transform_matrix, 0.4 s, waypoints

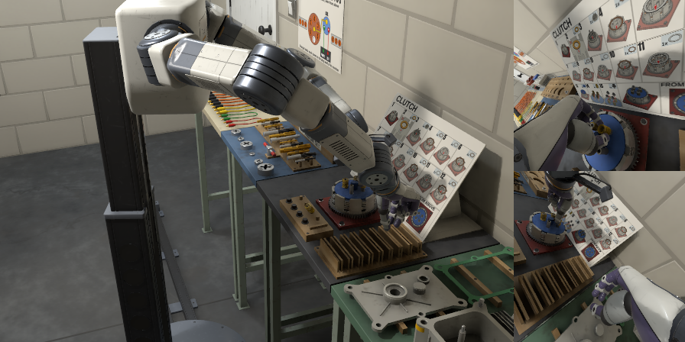R 567 -297 1021, 0 0 -100, 71 70 1, 10, tips 15 34 124, 23 59 125, 6 59 126, -10 40 66, -21 39 59. L 551 9 970, -1 -3 -100, -43 -90 3, 5, tips 16 -32 125, 16 -61 125, 6 -44 68, -10 -41 60, -22 -40 54. Base. Camera 291 -1412 1746, -2 89 -46, 100 1 -2
right matrix: -0.699 0.715 0.005 0.567 0.715 0.699 0.004 -0.297 -0.001 0.006 -1.000 1.021; gripper: 0.010; thumb: 0.015 0.034 0.124; index: 0.023 0.059 0.125; middle: 0.006 0.059 0.126; ring: -0.010 0.040 0.066; little: -0.021 0.039 0.059
left matrix: 0.904 -0.427 -0.009 0.551 -0.427 -0.904 -0.028 0.009 0.004 0.029 -1.000 0.970; gripper: 0.005; thumb: 0.016 -0.032 0.125; index: 0.016 -0.061 0.125; middle: 0.006 -0.044 0.068; ring: -0.010 -0.041 0.060; little: -0.022 -0.040 0.054
base: 0.000 0.000 0.000

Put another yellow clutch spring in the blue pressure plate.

right matrix: -0.699 0.715 0.005 0.567 0.715 0.699 0.004 -0.296 -0.001 0.007 -1.000 1.021; thumb: 0.016 0.035 0.124
left matrix: 0.904 -0.427 -0.008 0.551 -0.427 -0.904 -0.029 0.009 0.005 0.029 -1.000 0.959; gripper: 0.000; thumb: 0.017 -0.038 0.123; index: 0.017 -0.055 0.124; ring: -0.011 -0.042 0.060; little: -0.021 -0.040 0.054
